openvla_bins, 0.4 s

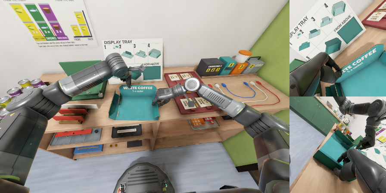R 77 52 585, -27 60 75, -96 -18 -21, 4, tips 15 39 123, 16 70 126, 7 45 63, -10 43 56, -22 41 51. L -96 -67 601, 0 69 72, -1 72 -69, 0, tips 15 -39 124, 17 -50 125, 6 -45 62, -10 -43 56, -22 -42 51. Base. Head -5 44. Camera 496, 1 -67 -74

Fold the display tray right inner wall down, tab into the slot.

125 129 129 128 151 111 1 129 129 128 129 127 128 128 128 128 128 128 128 128 128 128 128 128 128 128 128 128 0 128 128 128 128 128 128 128 128 128 128 128 128 128 128 128 128 128 128 128 128
